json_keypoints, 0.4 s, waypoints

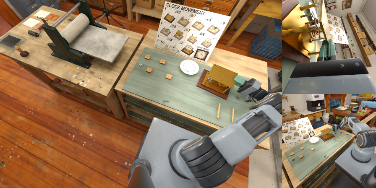R 584 -176 110, 33 94 3, -1 -2 100, 3. Base. Camera -3 191 729, 40 17 -90, 39 -92 0
{"arm": {"points": [544.0, -289.5, 106.7, 584.2, -176.1, 98.0, 584.0, -176.7, 121.5]}, "base": [0.0, 0.0, 0.000]}

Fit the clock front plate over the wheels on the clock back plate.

{"arm": {"points": [544.4, -289.8, 89.8, 584.5, -176.4, 85.1, 584.4, -177.2, 105.0]}, "base": [0.1, 0.0, 0.000]}
